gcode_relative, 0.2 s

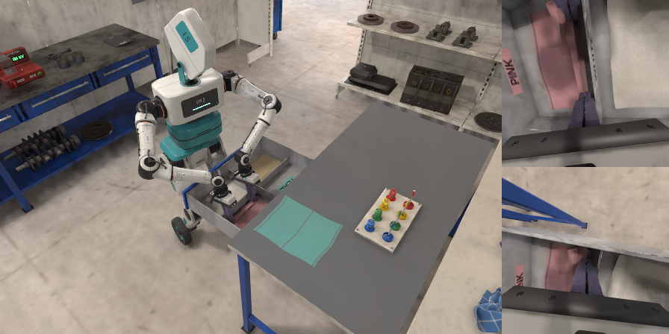R 524 -123 707, 23 5 -97, -95 -21 -23, 2. L 485 49 707, 23 5 -97, -95 -21 -24, 2. Base. Camera 1466 -680 2052, -59 44 -67, 61 79 -2

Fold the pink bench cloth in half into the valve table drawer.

T1 G91 G1 X-1.2 Y0.4 Z1.5 A0.2 B1.4 C0.1 S1.9
T2 G91 G1 X-0.8 Y0.6 Z2.4 A-0.1 B1.3 C0.0 S1.3
